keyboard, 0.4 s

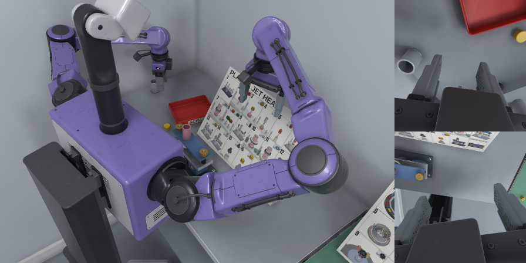R 173 631 756, 0 100 0, 83 0 -56, 94. L -145 888 1196, 0 100 -1, -11 -1 -99, 52. Base. Camera 1014, 0 70 72, 100 0 0

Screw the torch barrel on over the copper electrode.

L> a27 f20 w65 q16
